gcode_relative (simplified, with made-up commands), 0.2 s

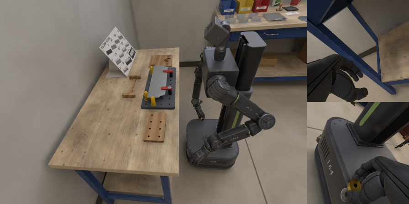R 72 -212 264, 0 -1 -100, -57 82 0, 22, tips 13 21 104, 20 55 105, 5 56 105, -8 36 47, -18 35 43. L 193 423 564, 15 9 -99, -85 -50 -17, 22, tips 13 -22 104, 20 -57 105, 5 -57 105, -8 -34 55, -18 -33 50. Base. Camera 273 950 1593, 17 -72 -68, -99 -13 -11

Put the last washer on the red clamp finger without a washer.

T1 G91 G1 X3.9 Y-11.3 Z0.0 A0.0 B0.0 C0.0 S7.1
T2 G91 G1 X0.0 Y0.0 Z0.0 A0.0 B0.0 C0.0 S21.7
